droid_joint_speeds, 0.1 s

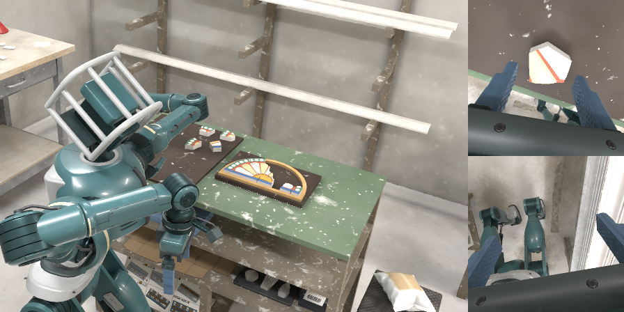R joints -9 128 38 118 -45 91 -135, 321 -265 1137, 0 0 -100, 0 -100 0, 110. L joints 104 67 87 100 87 80 -81, -131 611 894, 0 0 -100, 100 -7 0, 64. Torso joints 354. Base. Camera 562 -1154 1965, -13 86 -50, 98 20 8

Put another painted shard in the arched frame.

[0.00, 0.00, 0.00, 0.00, 0.00, 0.00, 0.00, 0.00, 0.04, 0.03, 0.19, 0.00, 0.03, -0.23, -0.02, 0.42, 0.000, 0.000, 0.000, 0.00]
